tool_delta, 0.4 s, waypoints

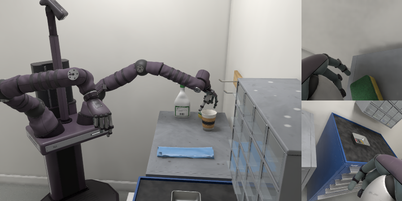R -209 527 1056, 1 100 0, 69 0 -73, 20, tips 15 16 140, 15 68 140, 7 35 80, -9 32 70, -22 31 63. L 358 659 1641, -18 98 12, -82 -8 -56, 81, tips 15 24 137, 15 -109 141, 6 -35 80, -9 -32 70, -22 -32 62. Camera 726, -1 34 94, 100 2 0

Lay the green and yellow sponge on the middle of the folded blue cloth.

R499500500500501500501t500500500i500500500m500500500r500500500l500500500 L507495540501499500499t500501500i499500500m500499500r500501500
